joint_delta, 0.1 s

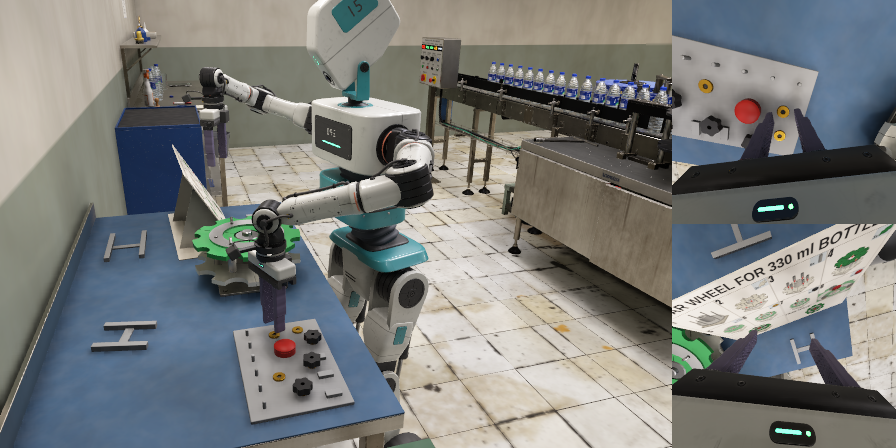R joints 110 78 -85 114 -76 110 79, 360 -379 257, 0 0 -100, -64 -77 0, 98. L joints 95 54 -110 95 92 -74 47, 481 308 44, 0 0 -100, 12 -99 0, 39. Torso joints 402. Base. Camera 897 1263 699, -48 -79 -37, -86 52 1

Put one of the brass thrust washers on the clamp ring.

R502498501498502503500500 L505497489497504507499500 T498 B500500500
